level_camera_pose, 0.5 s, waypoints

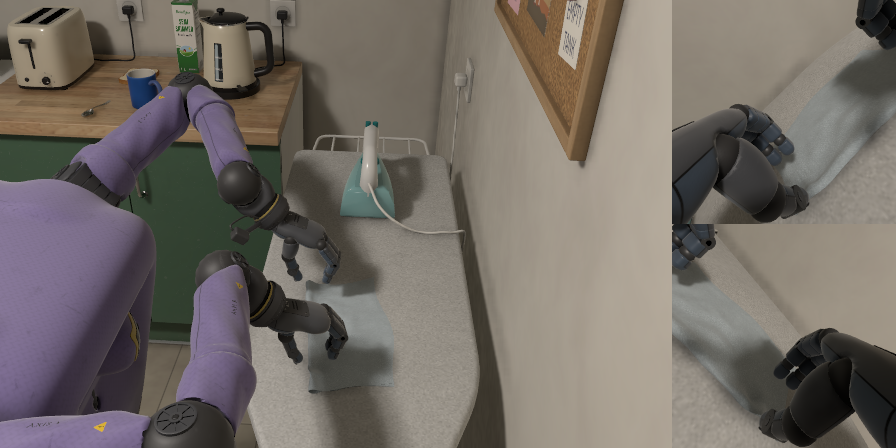R -23 687 731, 14 99 0, 97 -14 18, 35, tips 17 15 106, 26 66 107, 7 66 107. L -32 686 920, 13 99 0, -99 13 9, 35, tips 16 -15 106, 26 -65 106, 7 -65 106. Camera 1616, 1 54 84, 100 -1 0
R494672433514599500597486518035t500500500i500500500m500500500 L492671480513599500401513509035t500500500i500500500m500500500

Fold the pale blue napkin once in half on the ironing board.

R494650431501600500598499518036t500499500i500501500 L492650482500600500400500509035
